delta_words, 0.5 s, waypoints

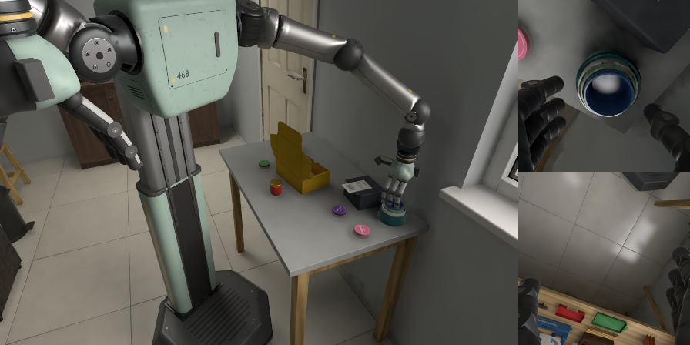R -223 182 291, 0 100 0, 64 0 77, 126, tips 0 -75 145, 23 74 147, 0 74 147, -23 74 147. L 468 678 909, -1 100 -1, 66 1 75, 80, tips 0 51 145, 23 -47 147, 0 -47 146, -23 -47 147. Base. Camera 788, -2 53 85, 100 3 0

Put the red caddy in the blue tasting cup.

R left 1 away 1 tipaway 0 L left 107 up 31 away 3 ccw 6 close 9t500497500i500503499m500505500r500505500 B500500500
